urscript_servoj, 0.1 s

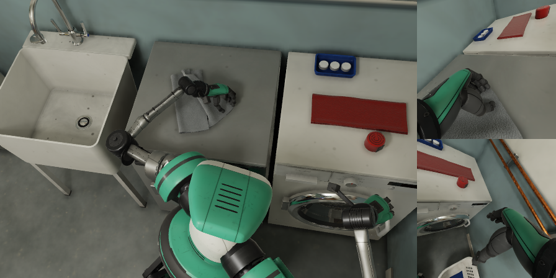R joints 126 70 -72 125 -93 95 -125, 458 -221 203, -1 0 -100, 100 0 -1, 96, tips 15 -12 123, 21 106 124, 4 106 125, -13 107 122, -28 104 102. L joints -47 58 71 119 97 -59 1, 418 445 18, 9 -30 -95, -100 0 -10, 33, tips 16 -23 124, 21 -70 125, 4 -71 126, -13 -70 122, -27 -74 110. Torso joints 141. Camera -34 -316 1366, 20 44 -87, 82 -56 -10
servoj([2.1914, 1.2150, -1.2606, 2.1902, -1.6249, 1.6620, -2.1894]) # right
rq_move(0) # right
set_thumb([0.015, -0.012, 0.123]) # right
set_index([0.021, 0.106, 0.124]) # right
set_middle([0.004, 0.106, 0.125]) # right
set_ring([-0.013, 0.107, 0.122]) # right
set_little([-0.028, 0.104, 0.102]) # right
servoj([-0.8147, 1.0187, 1.2411, 2.0812, 1.6962, -1.0318, 0.0175]) # left
rq_move(168) # left
set_thumb([0.016, -0.023, 0.124]) # left
set_index([0.021, -0.070, 0.125]) # left
set_middle([0.004, -0.071, 0.126]) # left
set_ring([-0.013, -0.070, 0.122]) # left
set_little([-0.027, -0.074, 0.110]) # left
set_torso([0.141])

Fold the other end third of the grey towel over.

servoj([2.1927, 1.2107, -1.2606, 2.1868, -1.6252, 1.6638, -2.1890]) # right
servoj([-0.8161, 1.0002, 1.2325, 2.0927, 1.6925, -1.0230, 0.0084]) # left
rq_move(190) # left
set_thumb([0.015, -0.027, 0.124]) # left
set_index([0.021, -0.065, 0.125]) # left
set_middle([0.004, -0.065, 0.126]) # left
set_ring([-0.013, -0.064, 0.122]) # left
set_little([-0.027, -0.071, 0.110]) # left
